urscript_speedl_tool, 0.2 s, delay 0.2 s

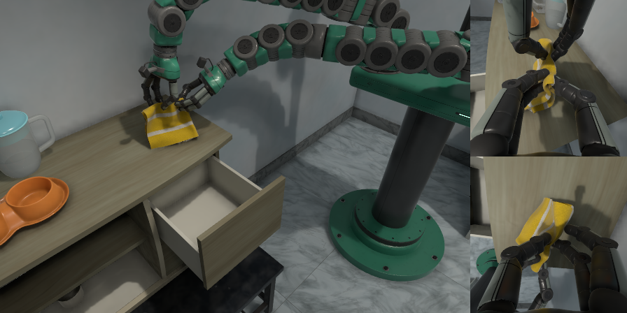R -213 491 830, -18 98 -6, -84 -12 53, 7, tips 0 -4 143, 12 32 146, -12 9 148. L -167 503 860, -82 47 -33, -42 -9 90, 0, tips 0 8 146, 12 -6 147, -12 -7 147. Camera 1407, -1 64 77, 100 2 0

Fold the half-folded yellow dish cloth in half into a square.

speedl(in_tool([-0.064, 0.071, 0.107, -0.08, -0.08, 0.31]), a=5) # right
rq_move(255) # right
set_thumb([0.000, 0.000, 0.000]) # right
set_index([0.000, 0.000, 0.000]) # right
set_middle([0.000, 0.000, 0.000]) # right
speedl(in_tool([-0.092, 0.068, 0.059, -0.31, -0.05, 0.03]), a=5) # left
rq_move(255) # left
set_thumb([0.000, 0.000, 0.000]) # left
set_index([0.000, 0.000, 0.000]) # left
set_middle([0.000, 0.000, 0.000]) # left
